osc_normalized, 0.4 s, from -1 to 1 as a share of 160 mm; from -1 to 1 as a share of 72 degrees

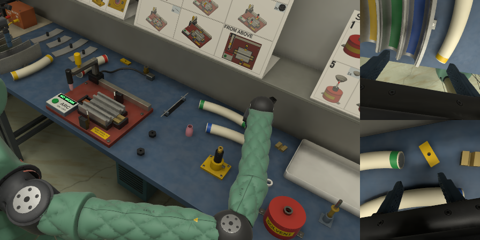R 893 -545 82, 45 10 -89, 15 -99 -3, 66. L 507 651 167, 0 0 -100, 0 -100 0, 110. Camera -112 -808 992, 62 40 -68, 60 -79 8

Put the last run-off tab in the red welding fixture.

[0.241, -0.513, -0.113, -0.004, 0.106, -0.164, -0.21, 0.000, 0.000, 0.000, 0.000, 0.000, 0.000, -1.00]
